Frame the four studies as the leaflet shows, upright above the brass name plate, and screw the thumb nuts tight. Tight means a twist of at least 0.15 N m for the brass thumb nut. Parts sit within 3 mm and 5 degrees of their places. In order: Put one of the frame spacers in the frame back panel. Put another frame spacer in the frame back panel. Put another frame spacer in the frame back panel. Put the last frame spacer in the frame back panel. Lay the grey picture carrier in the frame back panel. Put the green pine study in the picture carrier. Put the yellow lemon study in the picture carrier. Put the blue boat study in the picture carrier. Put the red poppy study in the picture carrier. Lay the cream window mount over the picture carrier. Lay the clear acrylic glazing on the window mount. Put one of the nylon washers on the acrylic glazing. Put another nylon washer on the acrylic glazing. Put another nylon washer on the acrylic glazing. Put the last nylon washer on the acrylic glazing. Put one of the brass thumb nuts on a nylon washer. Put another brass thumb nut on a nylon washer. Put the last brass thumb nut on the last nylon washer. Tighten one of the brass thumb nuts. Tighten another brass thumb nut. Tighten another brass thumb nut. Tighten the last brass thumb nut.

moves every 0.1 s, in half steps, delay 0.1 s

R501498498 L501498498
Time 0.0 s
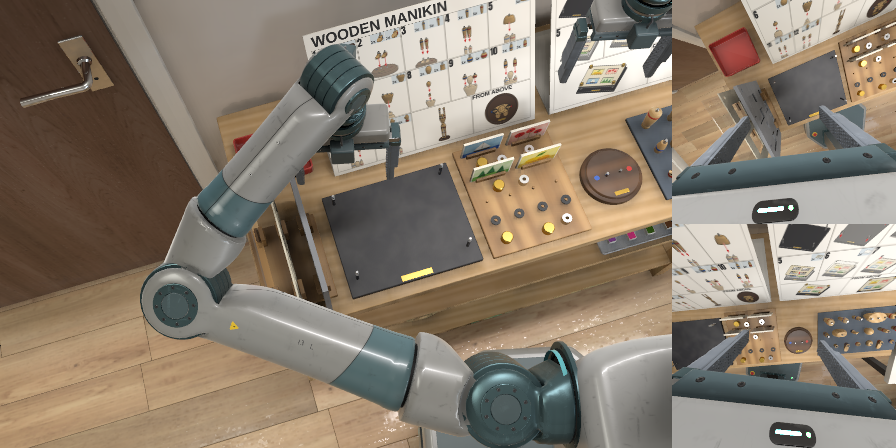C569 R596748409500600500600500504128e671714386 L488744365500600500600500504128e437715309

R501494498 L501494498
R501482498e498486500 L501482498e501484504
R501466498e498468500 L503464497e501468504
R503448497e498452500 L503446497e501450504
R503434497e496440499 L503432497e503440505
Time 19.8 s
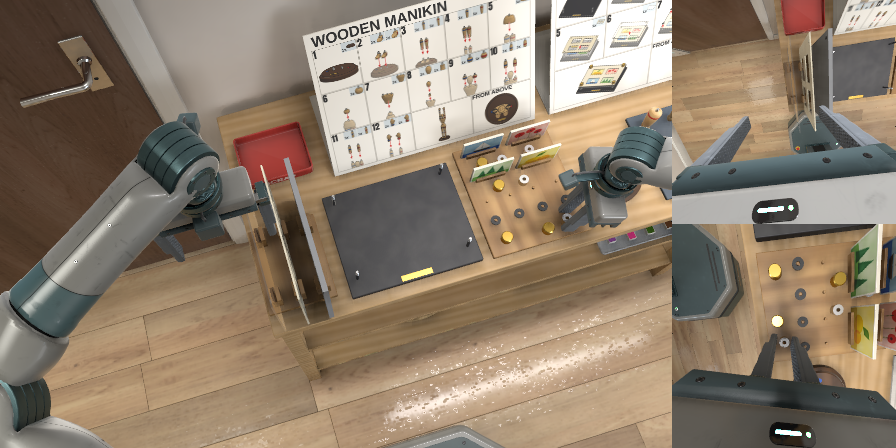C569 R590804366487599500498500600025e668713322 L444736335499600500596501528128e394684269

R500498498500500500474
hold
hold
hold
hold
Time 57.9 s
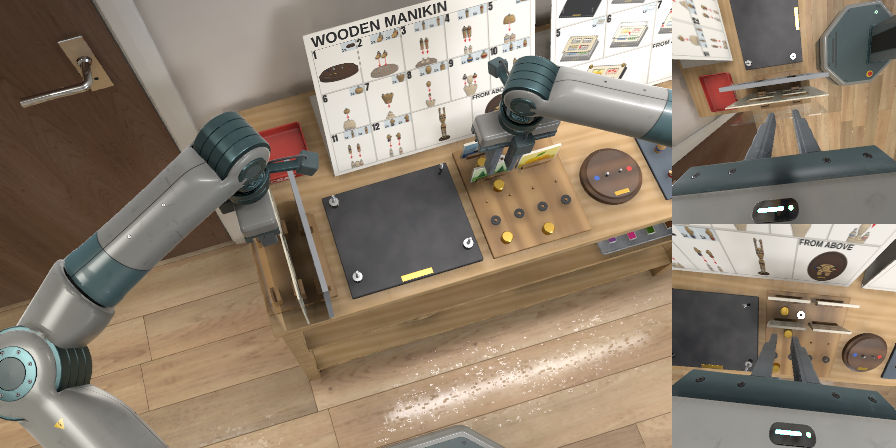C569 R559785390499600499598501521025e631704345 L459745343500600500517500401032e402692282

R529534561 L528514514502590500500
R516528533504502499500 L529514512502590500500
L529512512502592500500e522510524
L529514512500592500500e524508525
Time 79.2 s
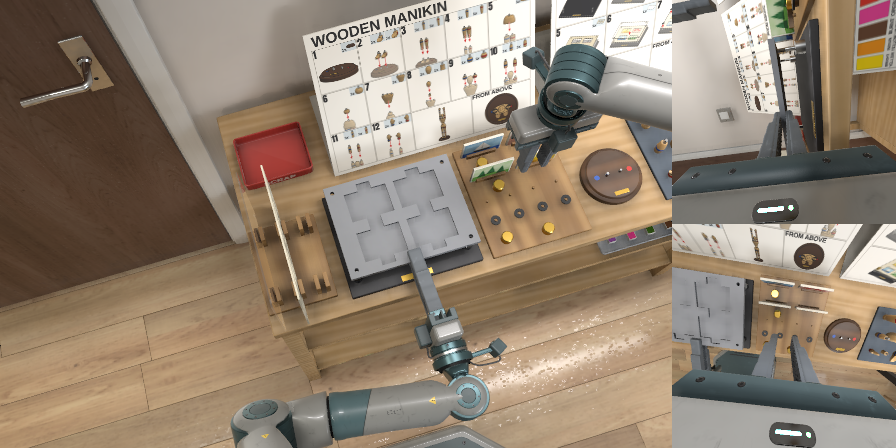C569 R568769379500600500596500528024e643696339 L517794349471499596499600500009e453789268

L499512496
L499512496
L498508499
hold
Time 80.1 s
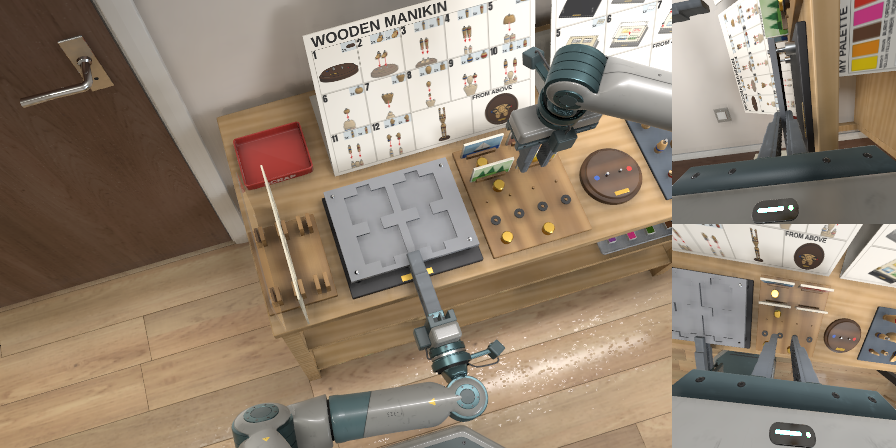C569 R568769379500600500596500528024e643696339 L517797348471499596500600500009e454790266

hold
L500498498
L498500499
L498504499
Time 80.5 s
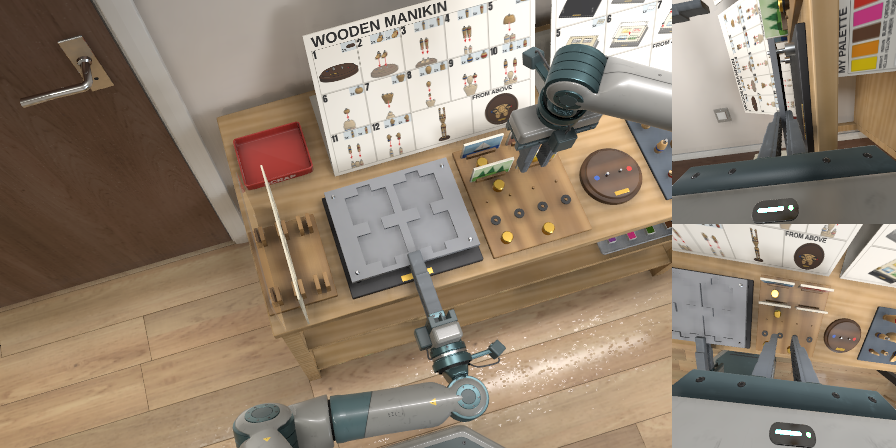C569 R568769379500600500596500528024e643696339 L517797348471499596500600500009e454790266

L498508499
L498510499e502498501
L499512496e502498501
L500512498
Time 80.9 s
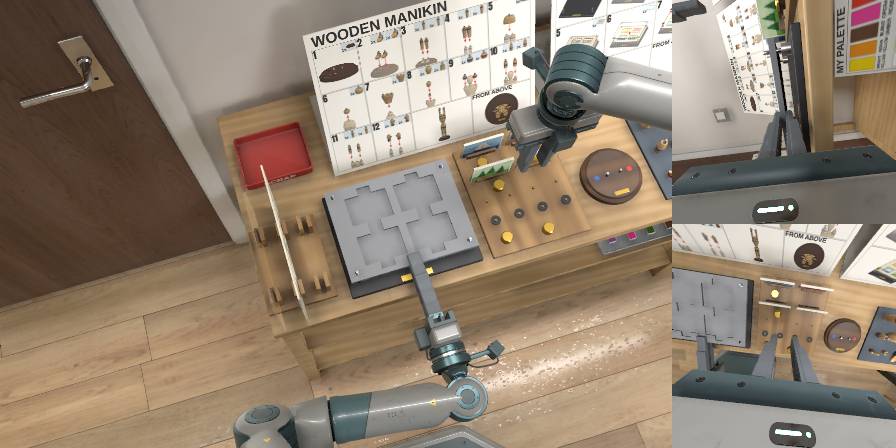C569 R568769379500600500596500528024e643696339 L517799348471499596500600501009e454790266

L500510498
hold
hold
L499500496500500500500
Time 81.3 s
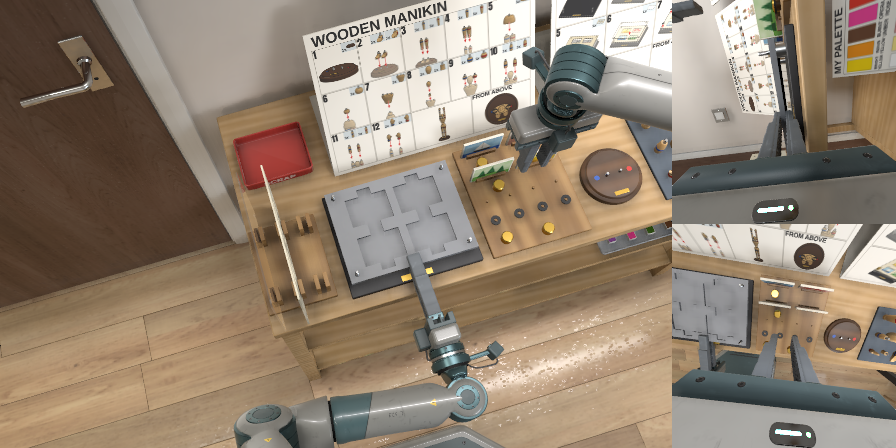C569 R568769379500600500596500528024e643696339 L517800349471499596500600501009e454790266

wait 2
R498500500500488500503 L499498496500500500514
R497504505500476500500 L499498496500500500505
R495512512500456500494
R494518518500442500500 L499500496
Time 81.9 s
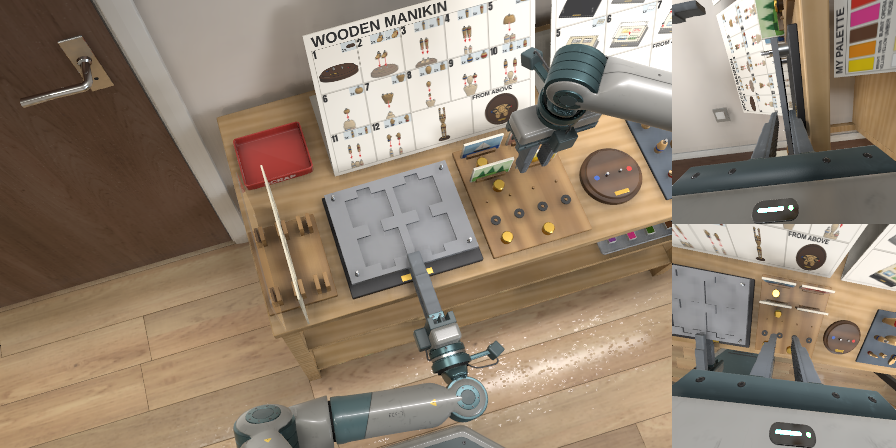C569 R568769380500600500594500535027e643697340 L517800348471499596500600501014e454790266

R493520522500428500500 L503498485
R493522524500420500500 L506498472
R491524525502414500500e476512512 L511498458e508520471
R491524525502412500500e476510510 L512496456e507526459
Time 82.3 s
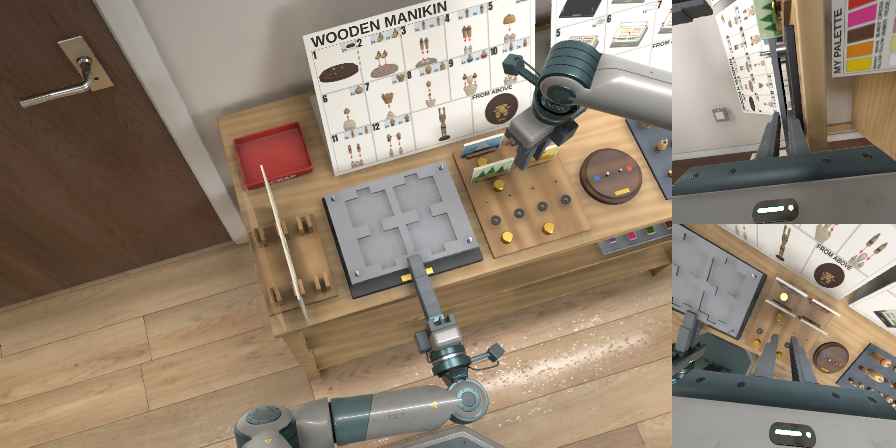C569 R567773384500600499573501568021e640700341 L517800346471499596500600501014e455791264

R491524525502412500500 L511480467492506500500e495516470
R491524525502412500500 L512456483484514502500e476496495
R492526527500412500500 L516428496474524502500e457472525
R492528527500412500500 L522410507466534504500e448452547
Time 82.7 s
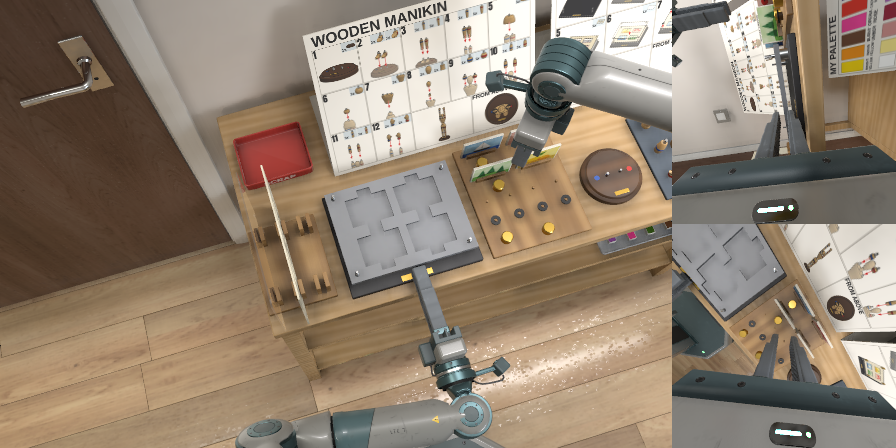C569 R566777388500600500533500595021e636701342 L520797342475505597499600495014e452792262

R493530522502418500500 L529408518458542506500e446436566
R494534518502424500500 L536416531454546507500e449422580
R496536511502440500500 L541430542452548507500e453410587
R499534506502454500500 L543440550452548505500e458400590
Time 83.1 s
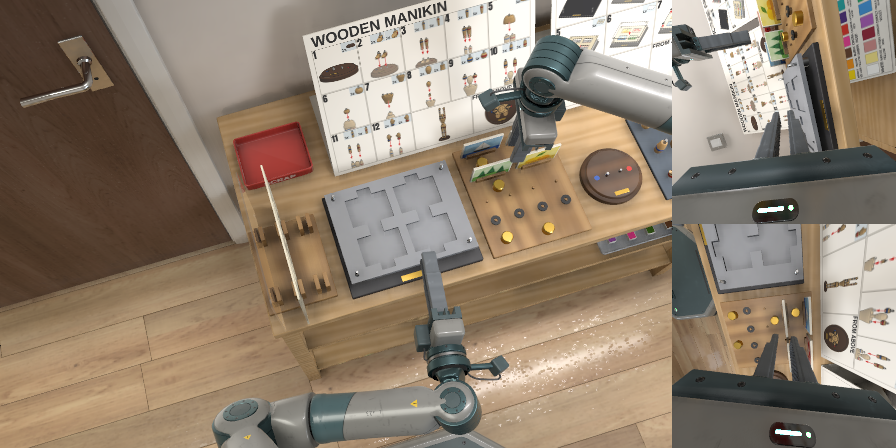C569 R565783392500600500488500599021e634704343 L524783345496527596493596473014e444781273

R499524502500472500500 L543448551450548506500
L543450551450548506500
L540452548450548506500
L537454545451546503500
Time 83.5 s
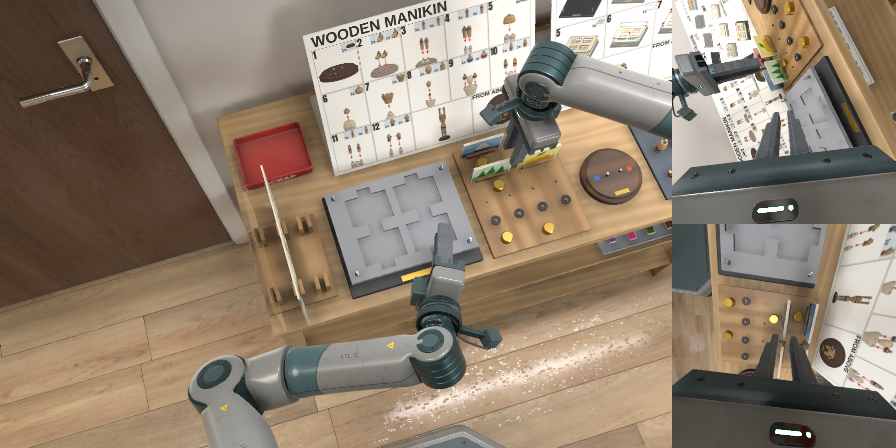C569 R565787393500600499473501596021e633706344 L531775355518552583480585451014e439763288

R499498496 L531458536459538501500
L523466527469530501500
L514478515480518501500
hold
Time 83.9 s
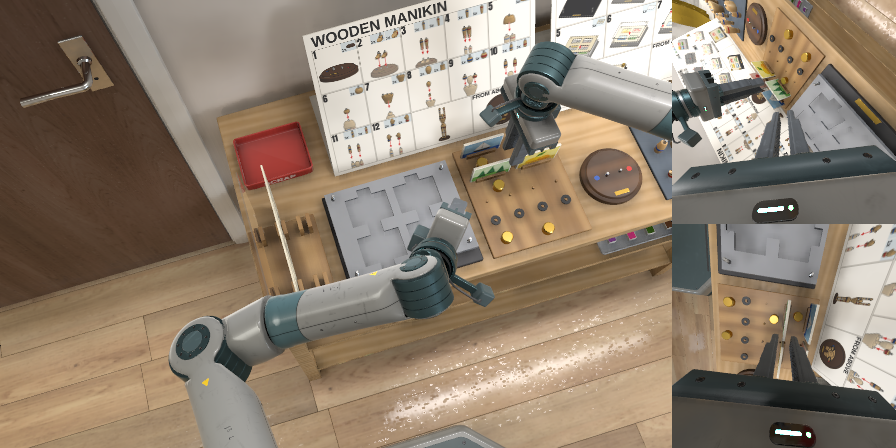C569 R565787393500600499472501596021e633706344 L536770361532569565467573440014e437749296

L502494500496504499500
hold
hold
hold
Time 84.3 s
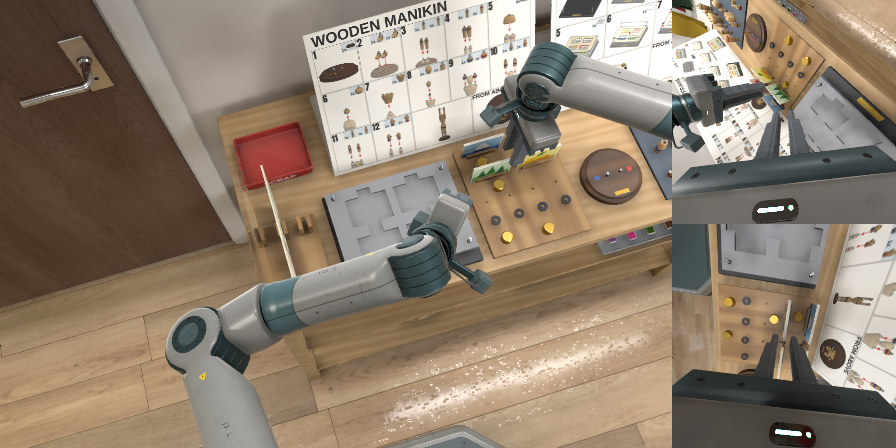C569 R565787392500600499472501596021e633706344 L536769362534571562465571438014e437748296

Le493486504
L500498498e484460512
Le476434518
Le474420521
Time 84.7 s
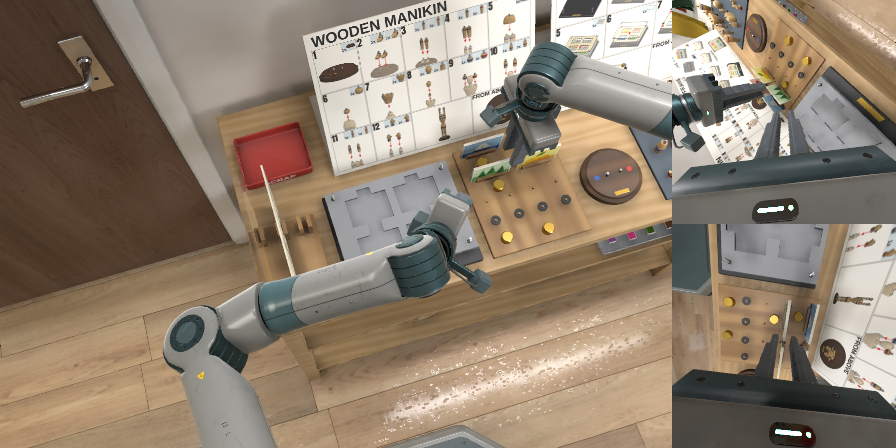C569 R565787392500600499472501596021e633706344 L537769362534571562466571438014e436746297

Le474412521
Le478410520
Le480406519
L497498497e487422515
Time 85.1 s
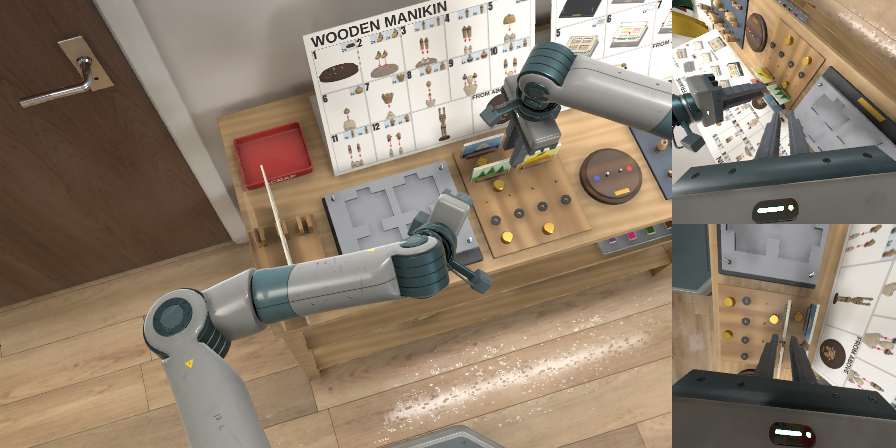C569 R565787392500600499472501596021e633706344 L537769362534570563466571439014e432729301

Le492452508
hold
hold
hold
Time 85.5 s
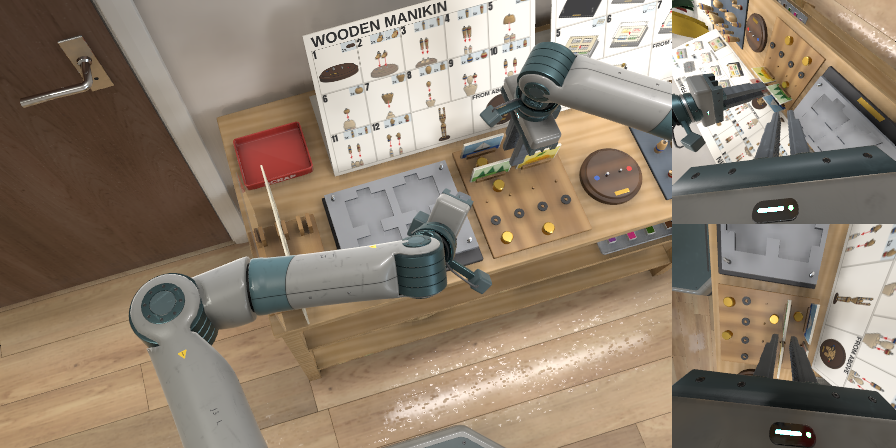C569 R565787392500600499472501596021e633706344 L537769362534570562466571439014e431723302

hold
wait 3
R500514498502500500500 L500498498500500500540
R500532498 L500498498500500500540
R499544496 L500498498500500500540
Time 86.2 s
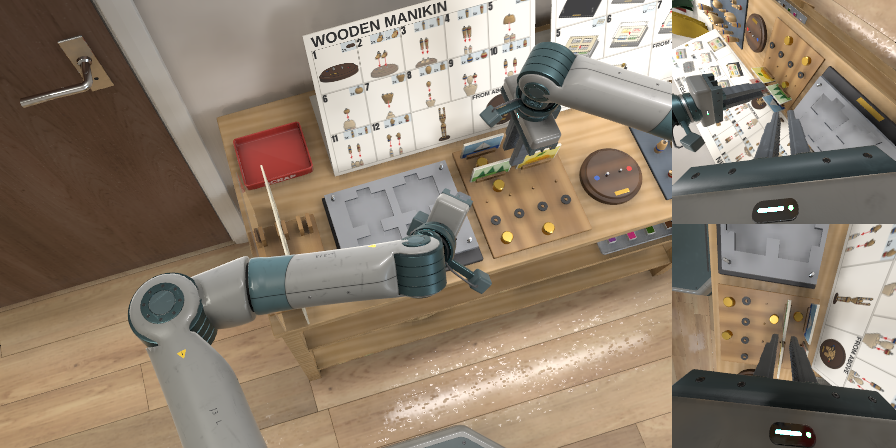C569 R565787392500600500472500596021e633706344 L536769362534571562466571438028e431723302

R498542499
R498528499
hold
R500502498
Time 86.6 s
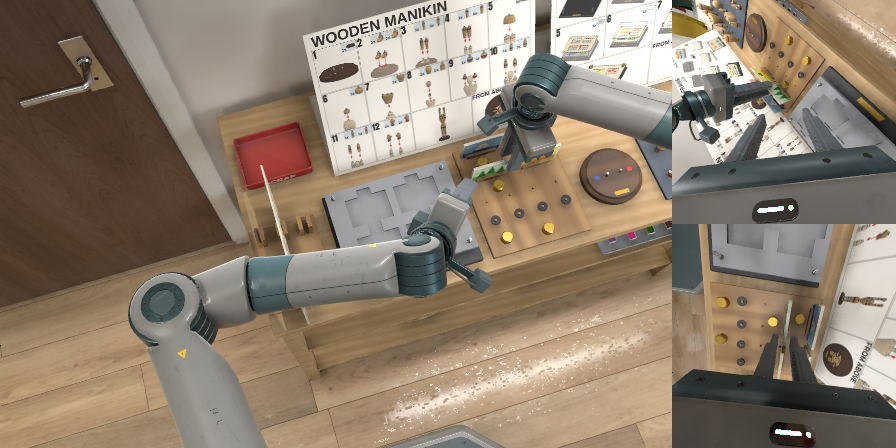C569 R565794392500600500472500596021e632710344 L536769362534571562465571438068e431723302

hold
hold
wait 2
R500498498500500500478
hold
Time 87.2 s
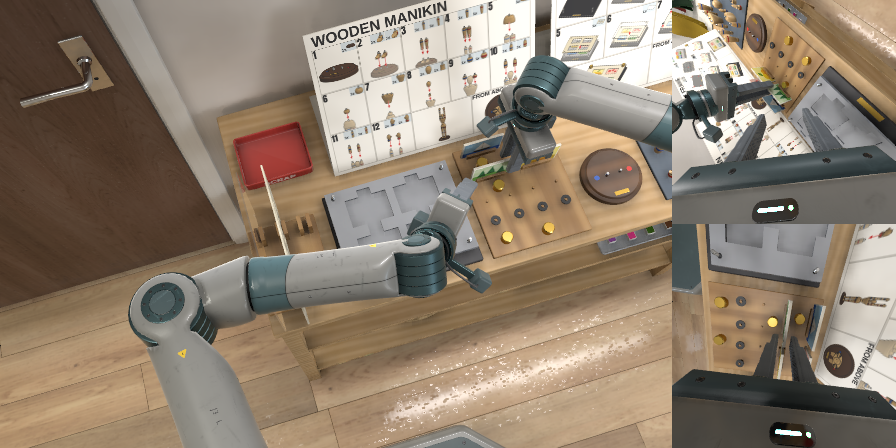C569 R565795392500600500472500596021e633710344 L537769362534571562465571438068e431723302

hold
hold
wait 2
R499476496
R499452496
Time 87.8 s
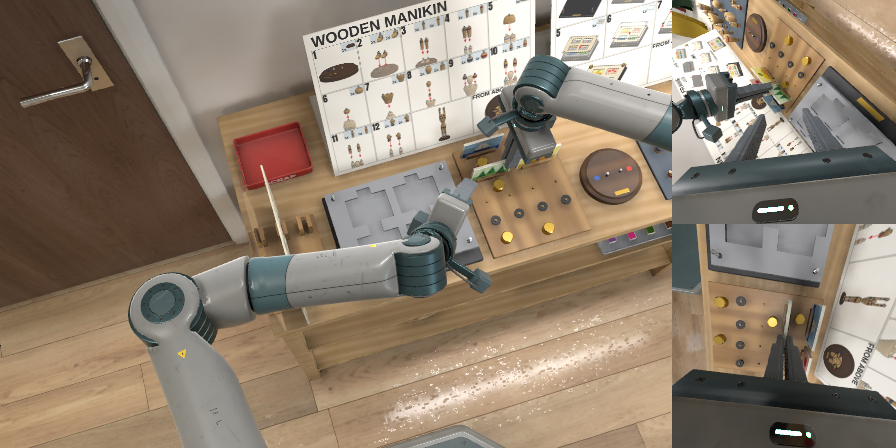C569 R565795392500600500472500596004e633710344 L536769362534571562465571438068e431723302

R497426497
R497414495498502500500e499458502
R491416480488510501500
R487424462476522502500
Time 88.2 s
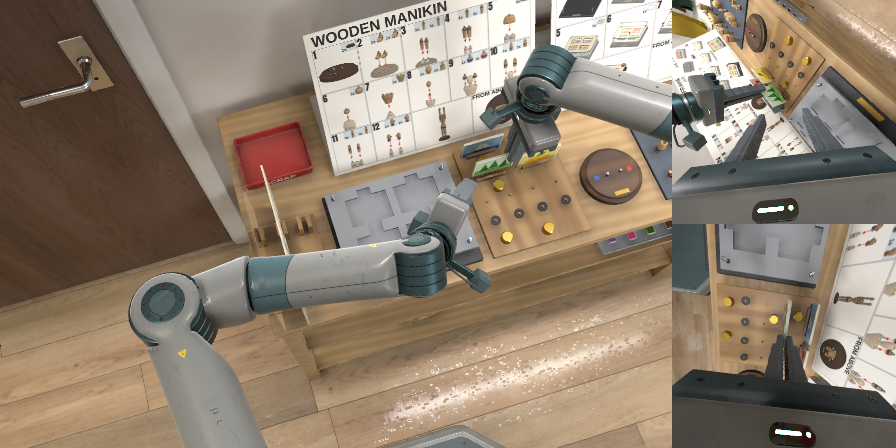C569 R565786392500600500473500596004e634706343 L537769362534571562465571438068e431723302

R478444443460536505500
R473462428450546506500
R467472421444552507500
R464476418442554506500
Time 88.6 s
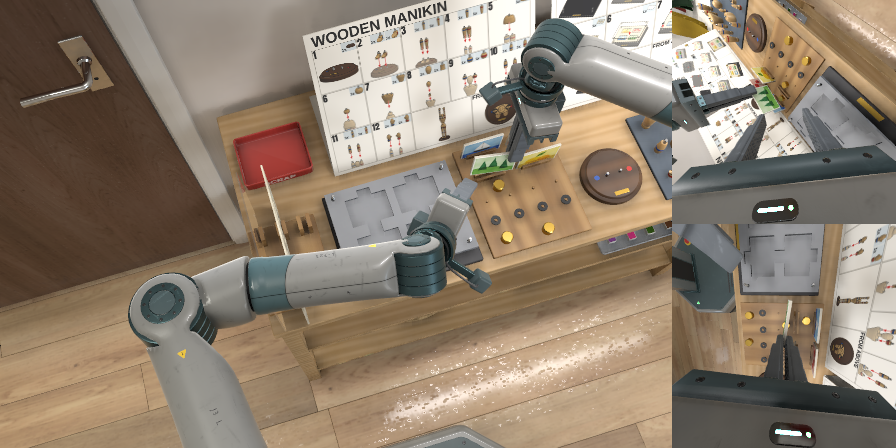C569 R561776384495598479492520598004e631703344 L536769362534571562465571438068e431723302

R465476420440554506500
R461476423440554508500e492528502
R457482430444552507500e492534502
R451486442448548506500e492538500
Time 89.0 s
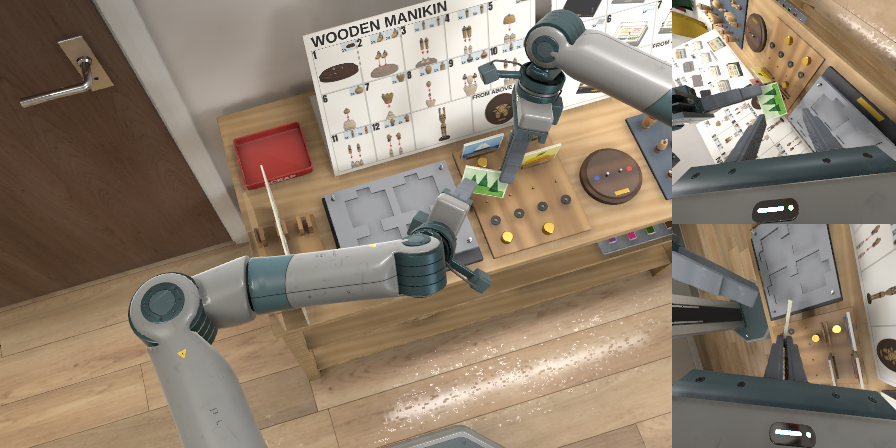C569 R556773373484588455516547587004e630707345 L536769362534571562465571438068e431723303

R453492458458538506500e488538501
R458496471468528505500
R471498482480518503500
hold
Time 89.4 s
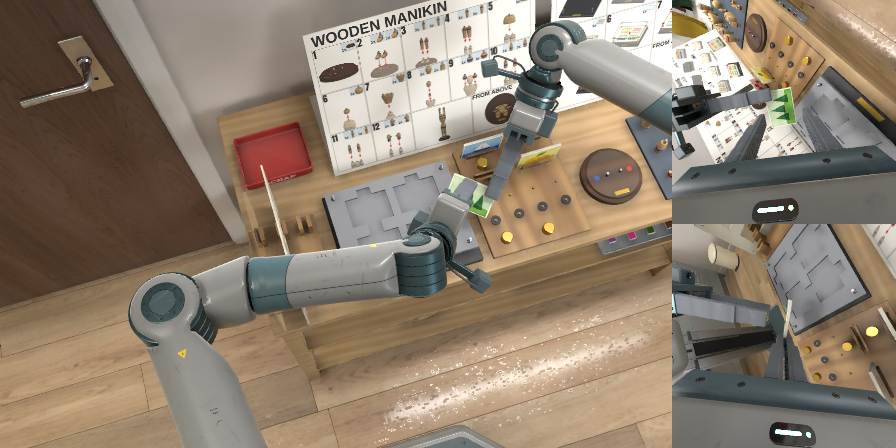C569 R549771365469574440532567567004e629712344 L537769362534571562465571438068e431723302

hold
hold
hold
hold
hold
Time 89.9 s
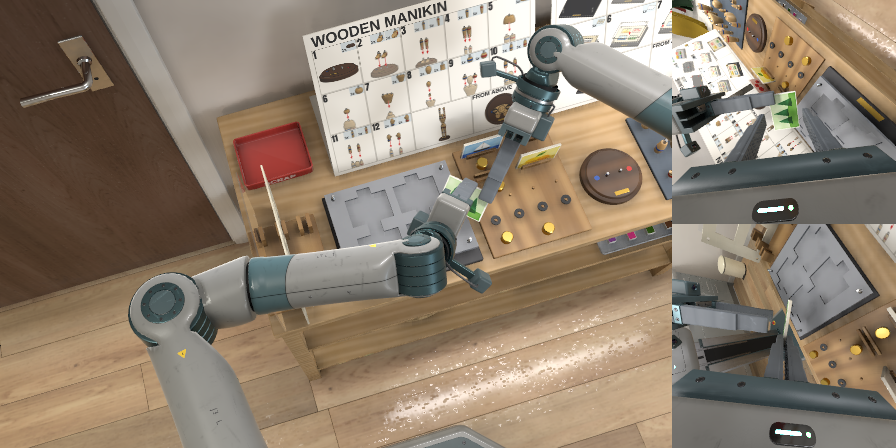C569 R548772364466571438534570562004e629713344 L536769362534571562465571438068e431723302

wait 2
L504510507
L510524516501500498500
L514530523
L514530523
hold
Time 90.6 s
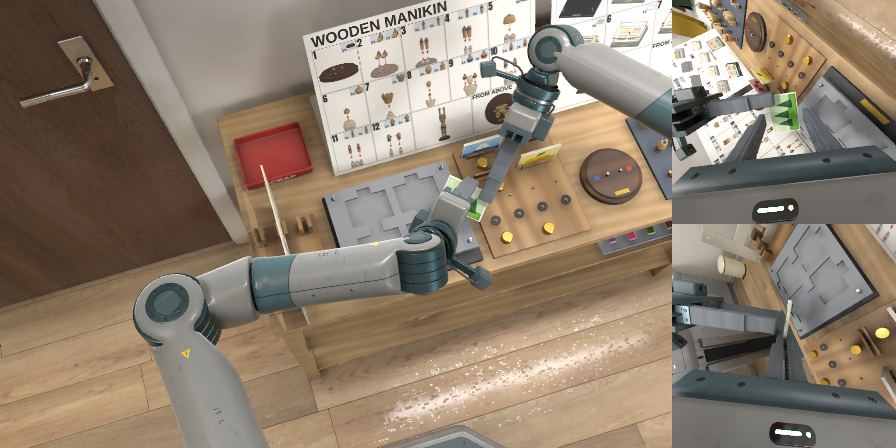C569 R548772364466571438534570562004e629713344 L538772365534570562466571438068e433726303

hold
L500502500
hold
hold
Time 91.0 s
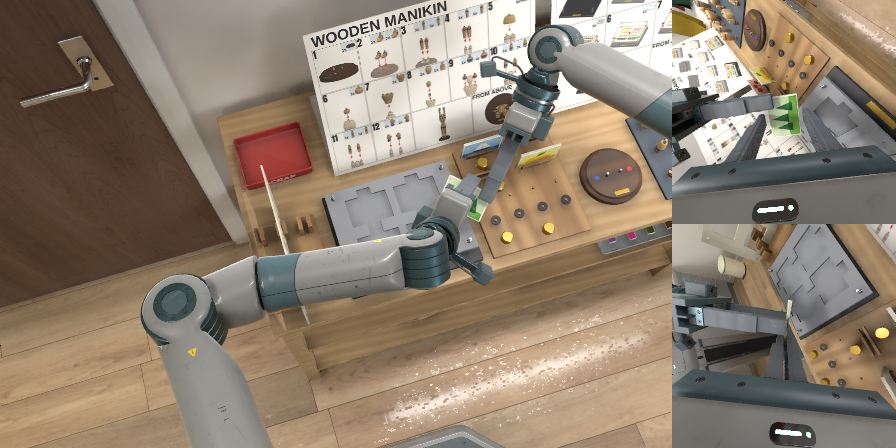C569 R548772364466571438534570562004e629713344 L539774366534570562466571439068e434727303

hold
L500498498500500500479
hold
hold
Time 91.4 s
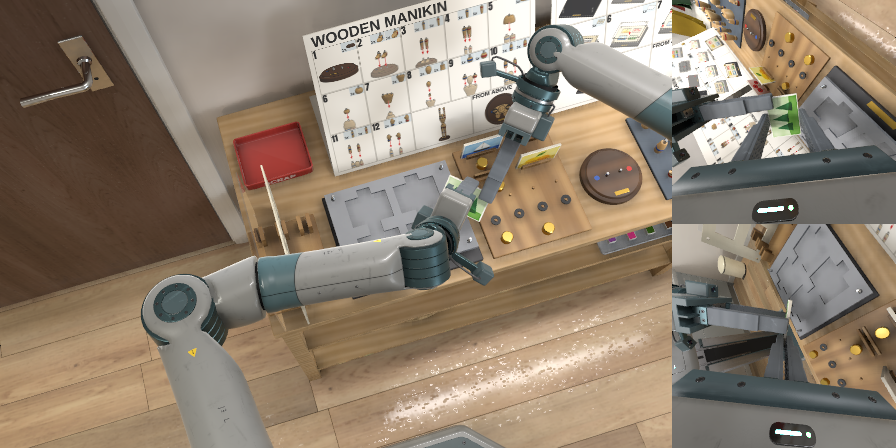C569 R548772364466571438534570562004e629713344 L539774366534570562466571439055e434727303

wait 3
R498498499500500500518
hold
hold
R499498496
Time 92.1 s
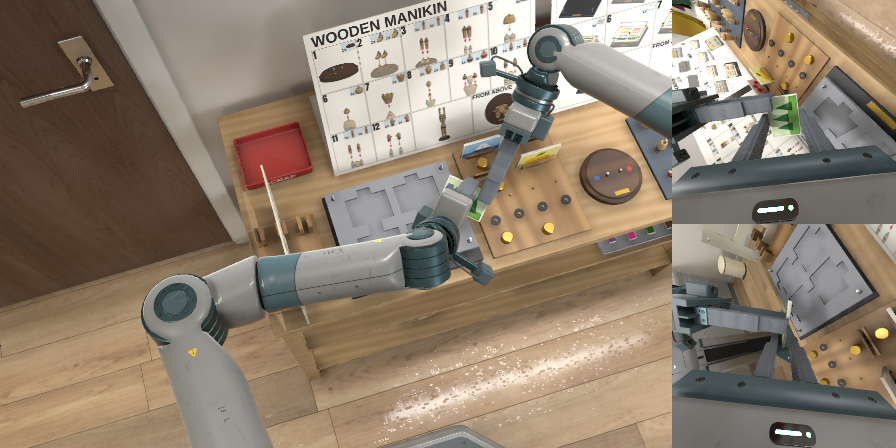C569 R547772364466571438534570562022e629713345 L539774366534570562466571439055e434727303

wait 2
R503490503 L494504493496496501500
R510476516 L487514487490490500500
R526472533508494500500 L480522484478478501500
R546482547518482498500 L474526486464466504500
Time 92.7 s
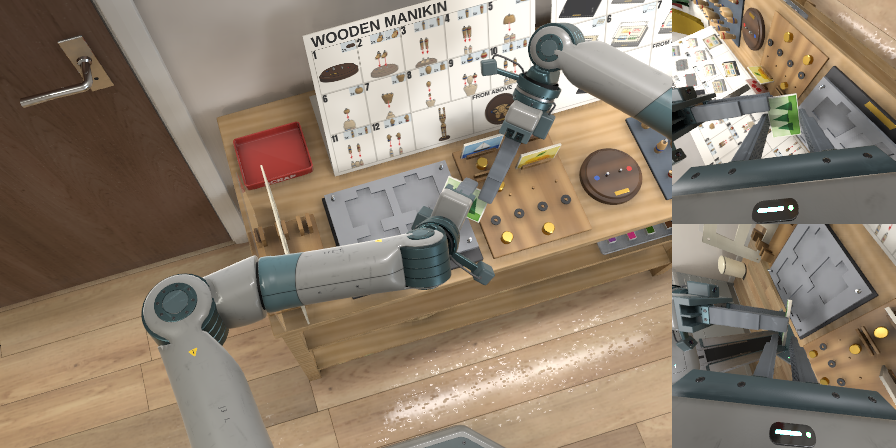C569 R548771365466571438534570562022e629713345 L538775366533571562467570437055e434727303

R568500560534470496500 L470528487452454505500
R586520570546458493500e499466502 L468526487442448508500
R600534575554450493500 L466526486438444508500
R605540580560446492500 L467524483436442509500
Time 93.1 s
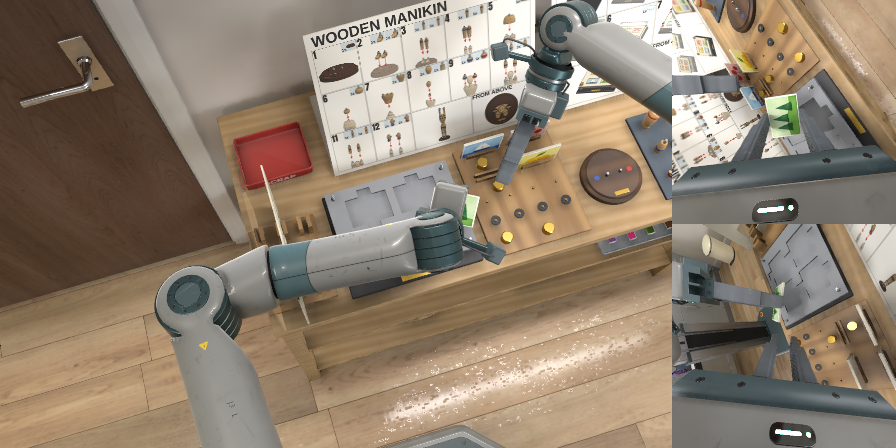C569 R559771376477582447523557579022e629707345 L533781364517587546485549414055e442725308

R606540582562444492500 L469528481436442509500e566484526
R604538584562444492500 L473534480440444508500e567498521
R597538580560446492500 L477540483448452506500e559508515
R585540570553450491500 L484546485458462506500
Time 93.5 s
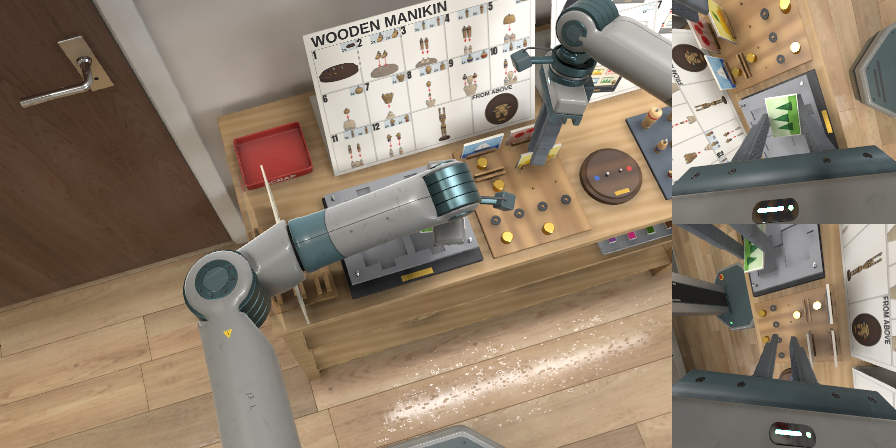C569 R576778389492596473498527596022e637705342 L529786361503599516513516402055e452724311

R563540557546458493500 L491540488472474503500
R538540538536466496500 L496526491484484502500
R519534520526478496500 L497510495
R508522506
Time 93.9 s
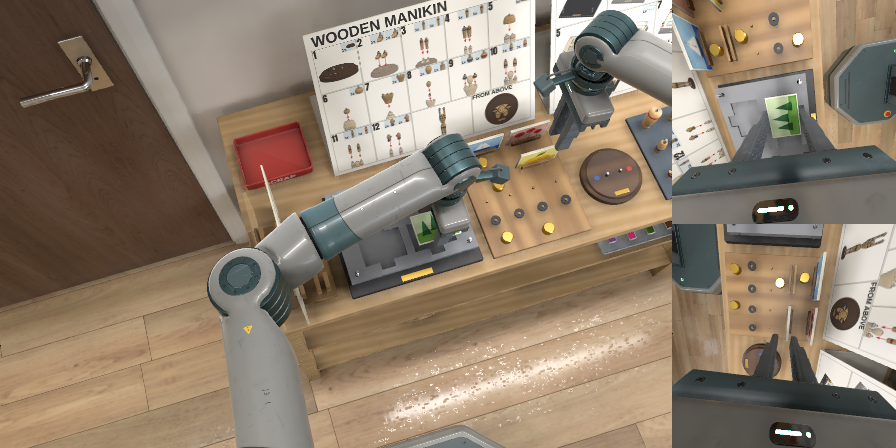C569 R586785398499600496476504597022e645706339 L527792360500600500528500404055e457726312

R502508500508494498500
R500500498
hold
hold
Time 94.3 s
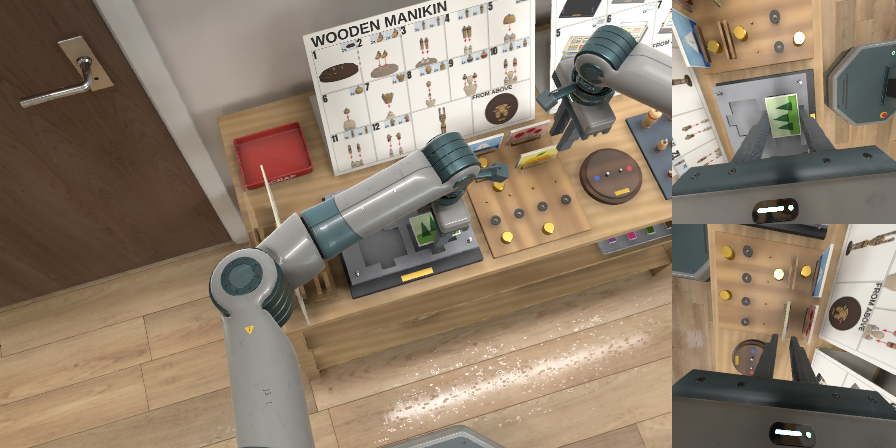C569 R587787399500600501472500596022e646706338 L527792360500600500528500404055e457726312

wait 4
R500516498 L497508497495500503500
R501534498 L495516495491500506500
R501546498498502500500 L492524494488500509500
R501542498 L494524493488500509500
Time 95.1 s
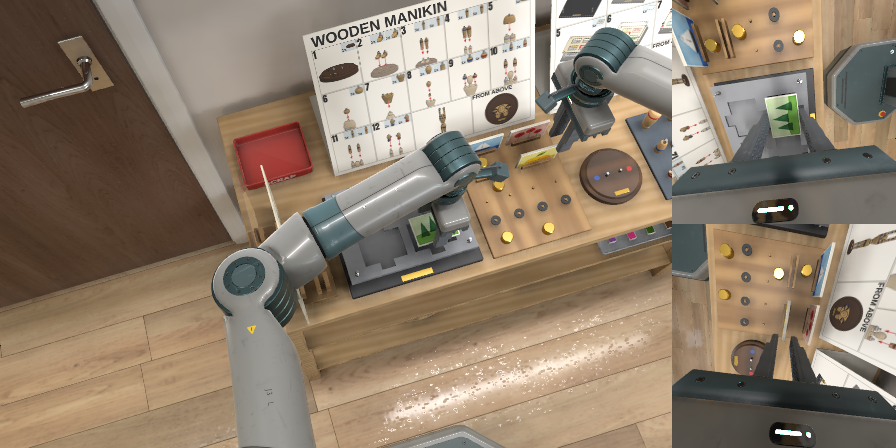C569 R587789399500600501472500596022e646707338 L527793360499600498528498404055e458727312

R499528496 L495520495491500506500
L495516497495500503500
L498510499
L496506501
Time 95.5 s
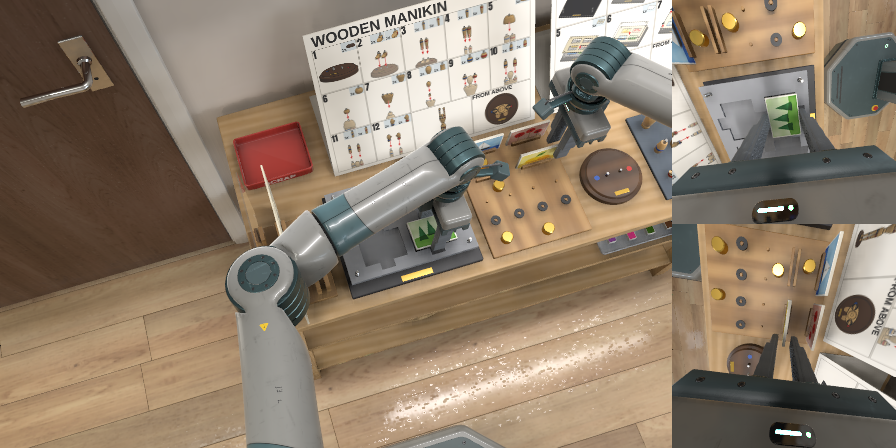C569 R587795399500600499473500596022e645710338 L526797359495600492528494404055e462728313

hold
L498502500
L502500500
L504500499
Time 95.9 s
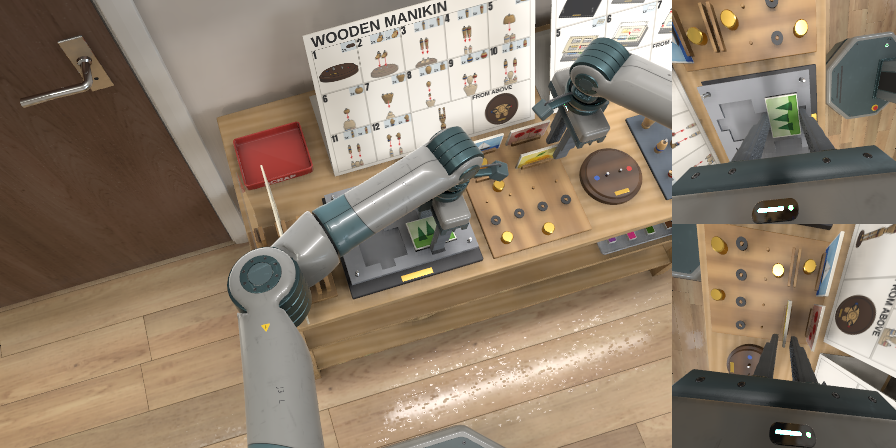C569 R587795399500600500473500596022e645711338 L526798360495600492528493404055e462728312

L502500500502500500500
L502500500503500497500
L500502498507500494500
L500504498511502493500
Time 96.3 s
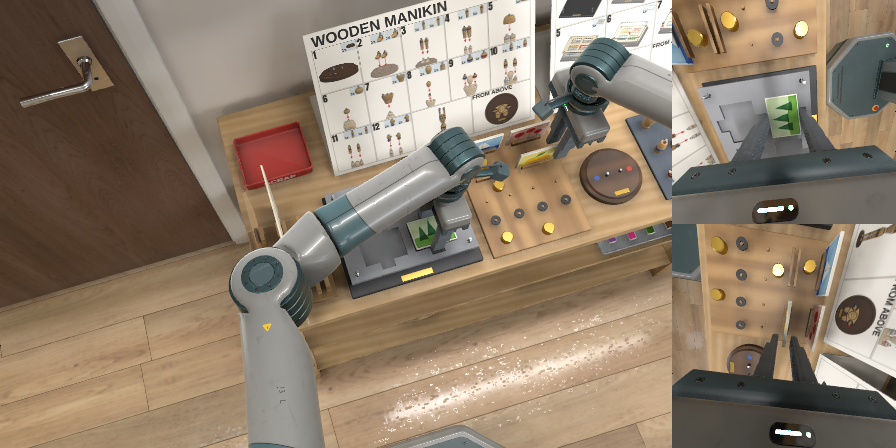C569 R587795399500600500473500596022e645711338 L526799360495600492528494404055e462729312

L498506499513502493500
L498506499513500493500
L497504497509500494500
hold
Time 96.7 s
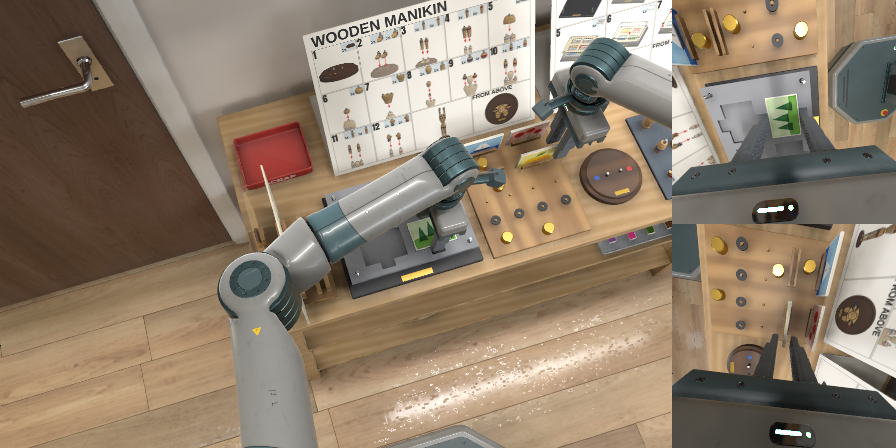C569 R587795399500600500473500596022e645711338 L526800360499600499527499404055e457731311

hold
L499500496
hold
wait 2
R500498498502500500478 L500500498500500500514
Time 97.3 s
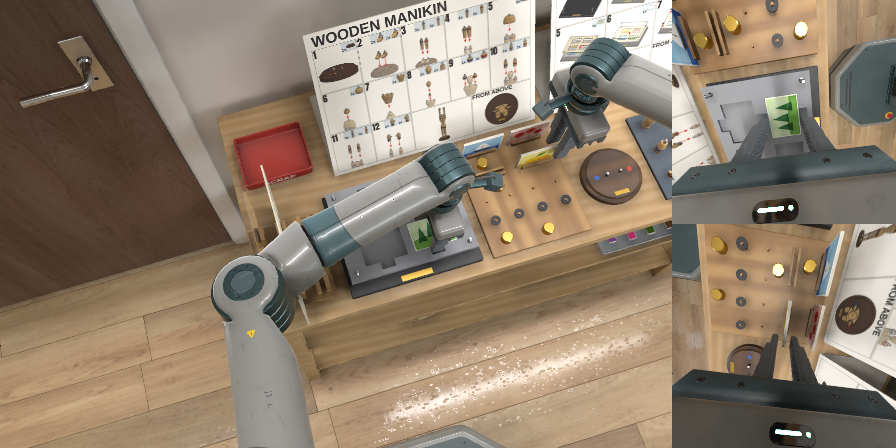C569 R587795399500600500473500596022e645711338 L526800360500600500527500404055e456731310

L498500499500500500505
hold
hold
hold
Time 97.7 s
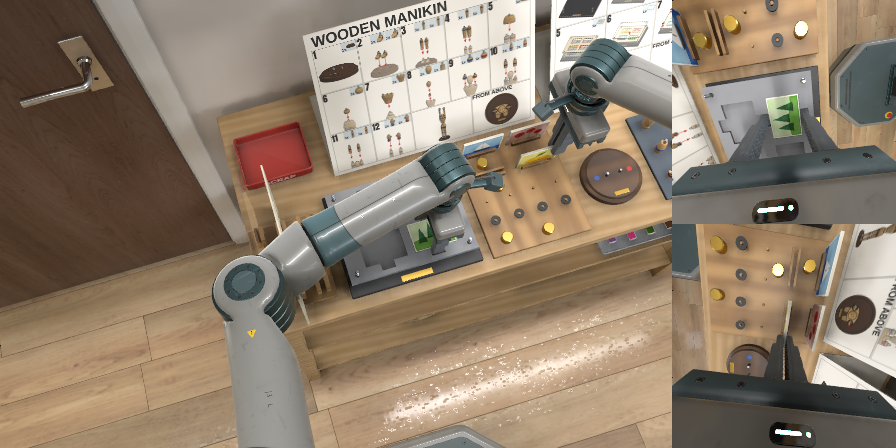C569 R587795399500600500473500596004e645711338 L526800360500600500527500404060e456731310

hold
R498476499 L500474498
R498452499e495476505 L499450496502502500500
R498424499e499464502 L497422495510508498500e477456506
R494412493498502500500e499458502 L496410491520518497500e461452501
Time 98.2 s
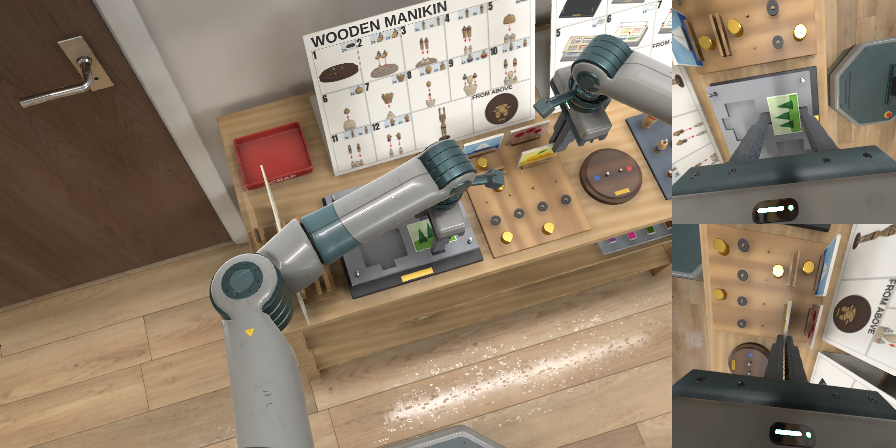C569 R587791399500600500473500596004e645709338 L526796360500600501527501404060e456730311

R480414476488510501500 L493408487536532496500
R458426454474522502500 L492418483548544495500
R434446431460536505500 L491428481554552493500
R414462414450544506500 L496432484558554492500
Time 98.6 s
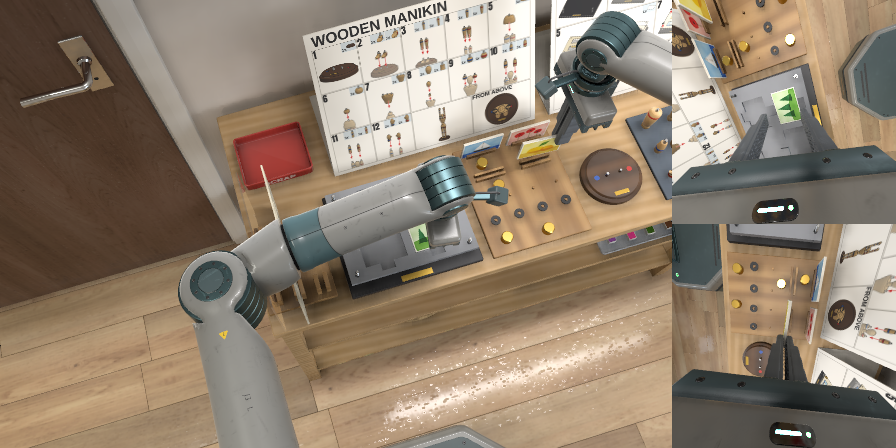C569 R582777394498599490482510598004e643703340 L525781358505597524506524403060e443722309

R405472403444550507500 L510438489558556492500
R398476399442554506500e440520524 L526444496560556492500
R396476399440554506500e447526519 L542454504558554492500
R396474401440554508500e457528516 L553462514554550493500
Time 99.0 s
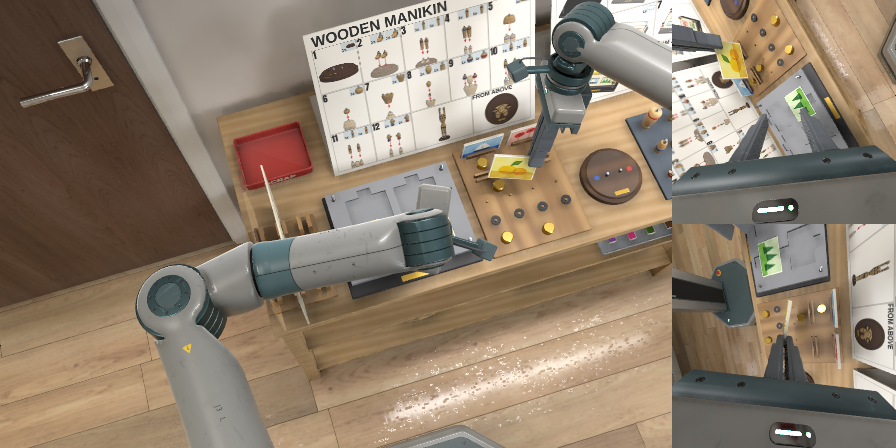C569 R567774379488592462509539591004e634705343 L528772358520584550480554418060e432721304

R399478413442552508500 L554474518544542496500
R409486427446548507500 L547484518534532496500
R424492450456540506500 L532490513
R443498466466530504500
